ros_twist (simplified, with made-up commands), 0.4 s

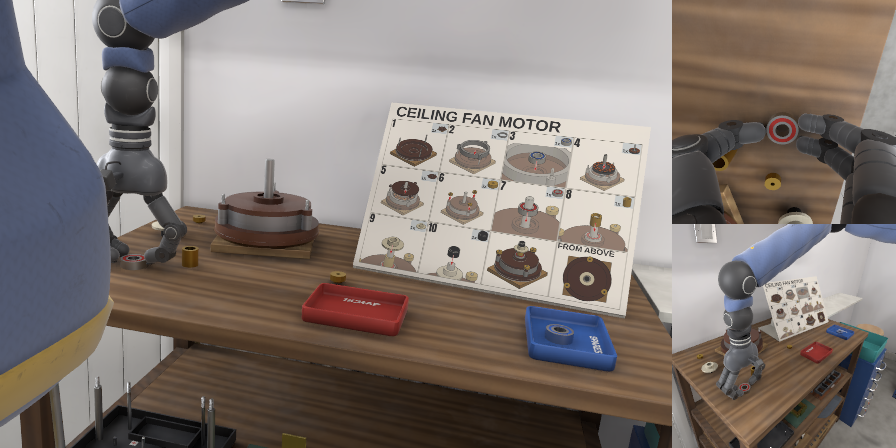R 641 131 11, 0 0 -100, -5 100 0, 37, tips 0 -34 158, 15 26 160, -15 26 161. Base. Camera -189 -428 350, 93 26 -26, 29 -96 7

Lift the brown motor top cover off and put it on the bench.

twist: {linear: {x: 0.000, y: 0.001, z: 0.002}, angular: {x: 0.00, y: 0.00, z: 0.00}}
gripper: {position: 0.047}
thumb: {thumb_x: 0.000, thumb_y: 0.000, thumb_z: 0.000}
index: {index_x: 0.000, index_y: 0.009, index_z: 0.000}
middle: {middle_x: 0.000, middle_y: 0.010, middle_z: 0.000}
cmd_vel: {linear: {x: 0.000, y: 0.000}, angular: {z: 0.000}}
